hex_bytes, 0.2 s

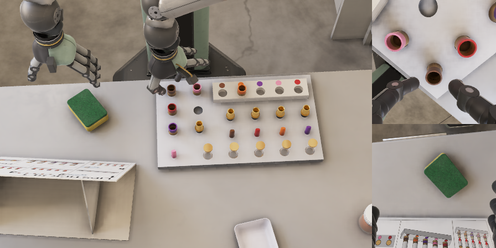R -303 1179 738, 0 100 0, 100 0 3, 126, tips 0 -75 145, 23 74 147, 0 74 147, -23 74 147. L -64 1293 782, 4 100 3, -74 5 -67, 33, tips 0 26 145, 23 -103 129, 0 -25 146, -23 -102 129. Base. Camera 2255, -2 89 46, 100 2 0

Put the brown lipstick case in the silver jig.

80080080080080080000080080080080080080080080080080080080080680482C800800800BDE8007EA801800800800800800800800800800800800800
